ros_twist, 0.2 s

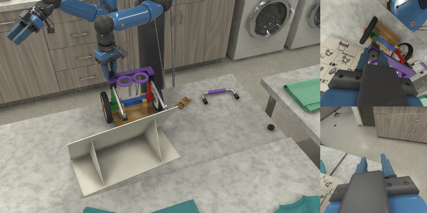R 412 -581 415, 61 -67 -43, -74 -67 0, 40. L 485 -215 272, -1 -1 -100, -60 80 0, 28. Base. Camera 1556 -111 1062, -73 7 -68, 10 100 0

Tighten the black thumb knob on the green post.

right_twist: {linear: {x: 0.000, y: 0.000, z: 0.000}, angular: {x: 0.00, y: 0.00, z: 0.00}}
right_gripper: {position: 0.040}
left_twist: {linear: {x: 0.004, y: 0.003, z: 0.020}, angular: {x: 0.00, y: 0.00, z: 0.00}}
left_gripper: {position: 0.019}
cmd_vel: {linear: {x: 0.000, y: 0.000}, angular: {z: 0.00}}
